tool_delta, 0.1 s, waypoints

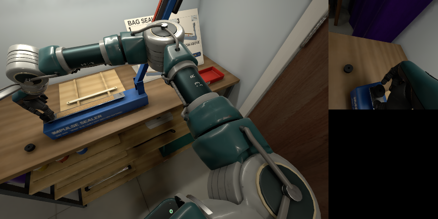R -418 368 287, 0 100 0, -97 0 24, 23, tips 14 21 124, 15 73 126, 6 43 74, -10 41 65, -22 39 59. Base. Camera 470, 0 77 64, 100 0 0

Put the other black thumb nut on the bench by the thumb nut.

R498500499499500499499t500500500i500500500m500500500r500499500l500500500 B500500500
